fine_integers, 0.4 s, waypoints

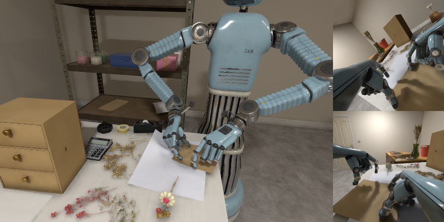R 406 -210 15, 21 61 -77, 95 -31 1, 48, tips 16 40 127, 16 138 128, 7 69 82, -9 63 72, -20 61 62. L 496 -129 48, 6 -9 -99, -68 73 -11, 47, tips 17 -40 127, 16 -138 127, 7 -69 81, -9 -62 72, -21 -61 62. Camera 1050 -206 493, -90 -12 -42, -15 99 3
40610,-21001,1475,-21242,-15487,-7821,4750,1613,3957,12723,1638,13821,12750,739,6894,8164,-926,6299,7221,-2038,6061,6249,49648,-12886,4771,-11341,28974,-1654,4730,1651,-3976,12729,1601,-13834,12734,675,-6879,8138,-907,-6247,7160,-2060,-6080,6228

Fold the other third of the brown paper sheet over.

40531,-20998,1024,-21232,-15432,-7720,4685,1467,4048,12726,1579,13860,12740,746,6869,8136,-1005,6266,7166,-1968,6054,6261,49994,-12739,3232,-11098,28890,-1504,4693,1573,-3961,12728,1606,-13837,12738,677,-6865,8133,-917,-6251,7167,-1989,-6094,6194
